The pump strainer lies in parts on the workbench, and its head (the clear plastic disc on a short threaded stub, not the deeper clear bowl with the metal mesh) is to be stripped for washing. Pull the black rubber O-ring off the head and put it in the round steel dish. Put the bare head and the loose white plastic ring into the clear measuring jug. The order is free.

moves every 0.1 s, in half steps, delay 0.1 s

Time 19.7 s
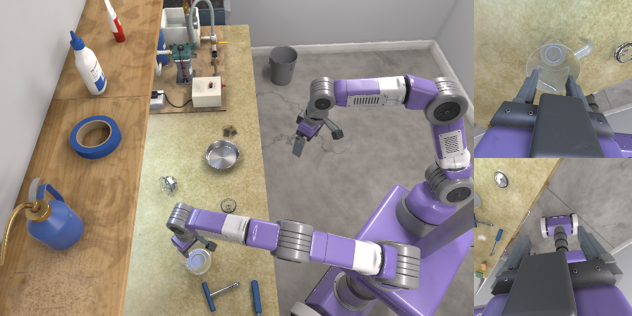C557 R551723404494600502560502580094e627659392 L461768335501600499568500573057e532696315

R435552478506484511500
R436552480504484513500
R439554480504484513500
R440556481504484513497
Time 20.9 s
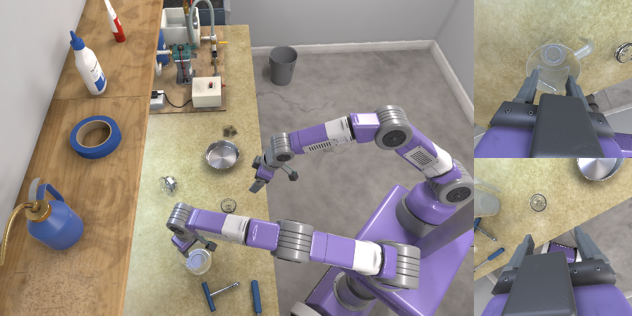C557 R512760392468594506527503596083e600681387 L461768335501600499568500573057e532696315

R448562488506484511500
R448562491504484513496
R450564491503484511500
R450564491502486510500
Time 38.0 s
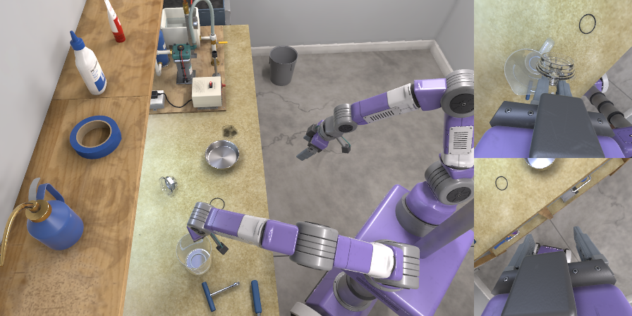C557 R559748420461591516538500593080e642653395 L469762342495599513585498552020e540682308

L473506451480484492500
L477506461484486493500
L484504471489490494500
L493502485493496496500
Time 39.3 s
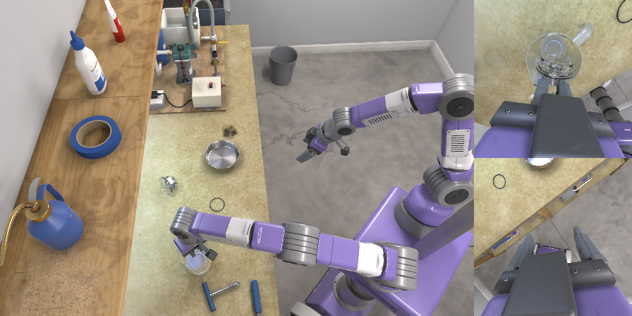C557 R559756420461591516538500593080e642660395 L464771332500600500579500561020e535697313

R500544500e499542501 L500544500e501540499
R500538500e501540501 L500538500e501538499
R500536500e501540499 L500536500e501538499
R500538500e501540499 L500538500e501538499
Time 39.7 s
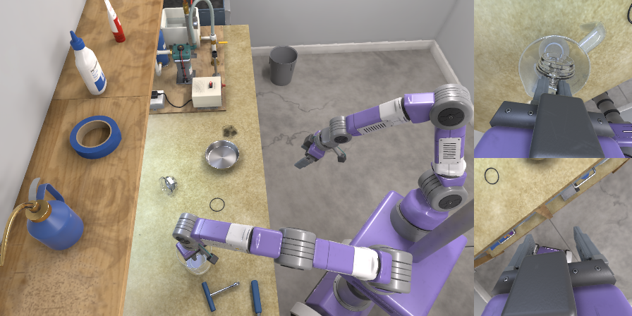C557 R559765420461591516538500593080e641669395 L464780332500600500579500561020e535706312

R500536500e503540500 L500536500e503536500
R500526500e507536501 L500526500e503532500
Re506520500 Le503516500
hold
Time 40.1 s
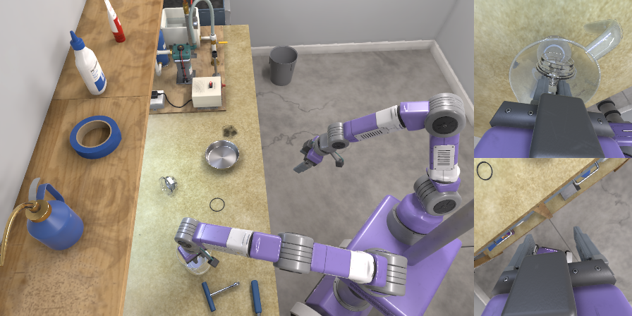C557 R559771420461591516538500593080e642676396 L464786332501600500579500561020e535713313

L500498500
hold
hold
L500508500
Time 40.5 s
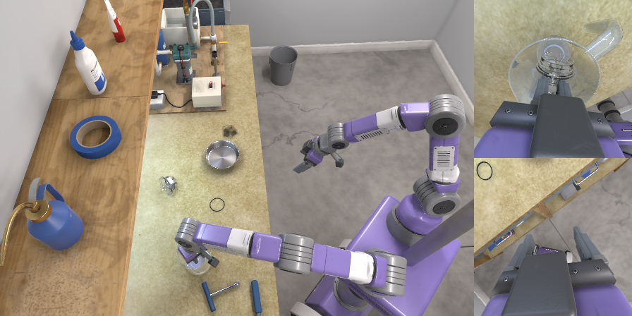C557 R559771420461591516538500593080e642676395 L464785332501600500579500561020e535712313

L500516500
L500526500
L500530500
L500526500
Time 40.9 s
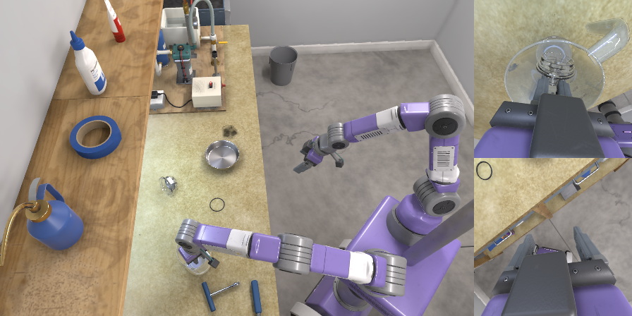C557 R559771420461591516538500593080e642676395 L464790332501600500579500561020e534714313

L500518500500500500514
L500510500500500500512
hold
hold
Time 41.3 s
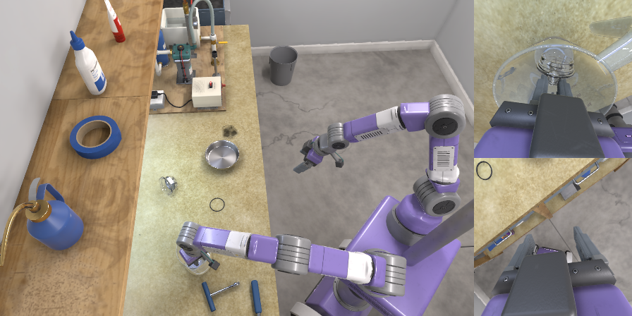C557 R559771420461591516538500593080e642676395 L464793332501600500579500561033e534715313

hold
hold
hold
hold
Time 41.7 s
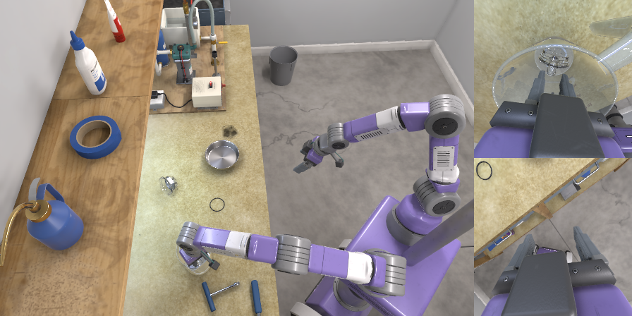C557 R559771420461591516538500593080e642676395 L464793332501600500579500561032e534715313

L500488500
L500474500
L499458501
L501448501
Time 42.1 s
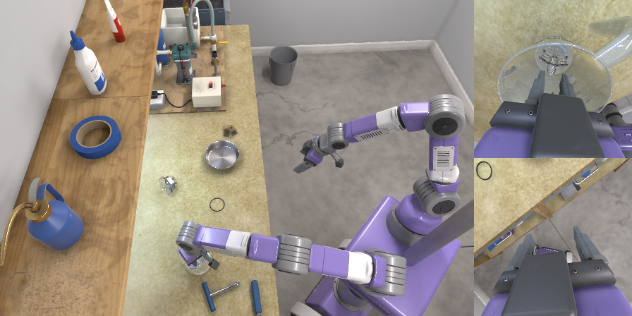C557 R559771420461591516538500593080e642676395 L464789332501600500579500561032e535713313

L500442500
L500442500
L500444500
L500446500
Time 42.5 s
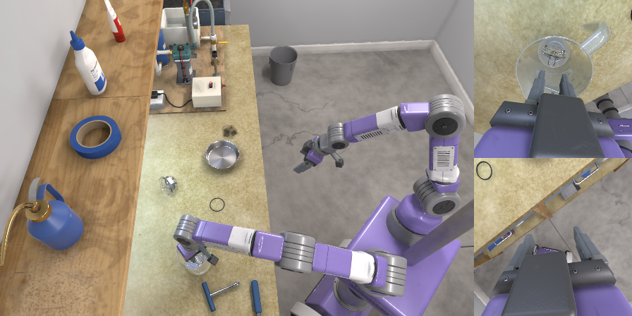C557 R559771420461591516538500593080e642676395 L464775332501600500579500561032e536710313

L500456500
L500470500
L500484500
hold
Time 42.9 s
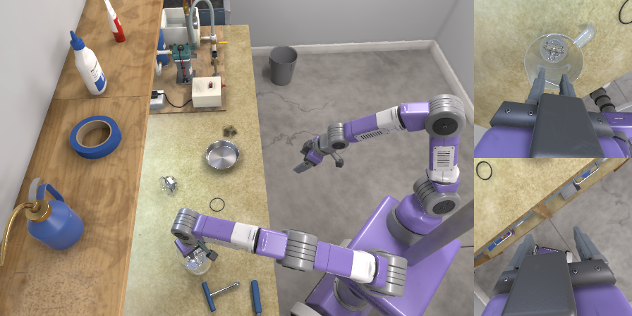C557 R559771420461591516538500593080e642676395 L464768332501600500579500561032e537709314

hold
hold
L503500514500500500503
L507500532500498500509
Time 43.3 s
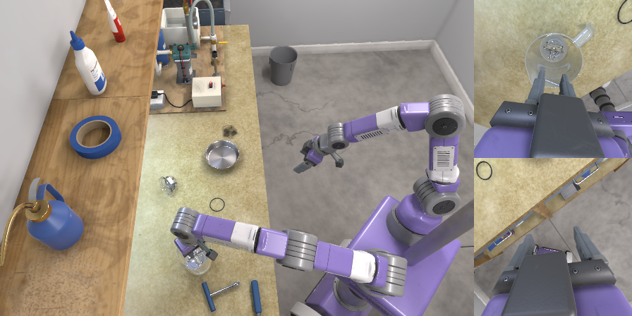C557 R559771420461591516538500593080e642676395 L465768333501600500579500561032e537709314

L511500552500494500500
L512498565500492500515
L512498571500492500500
L514498569500492500505
